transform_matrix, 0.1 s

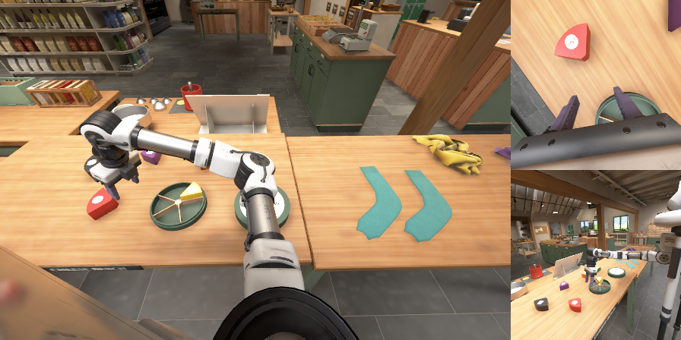R 458 539 117, -6 25 -97, 100 2 -6, 63. Base. Head 21 45. Camera 247 27 573, 66 25 -71, 36 -93 0
matrix: 0.001 0.998 -0.065 0.458 0.969 0.015 0.248 0.539 0.249 -0.063 -0.967 0.117; gripper: 0.063
base: 0.000 0.000 0.000
head: 0.365 0.786

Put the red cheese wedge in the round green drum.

matrix: 0.090 0.995 -0.034 0.452 0.965 -0.079 0.248 0.552 0.245 -0.055 -0.968 0.117
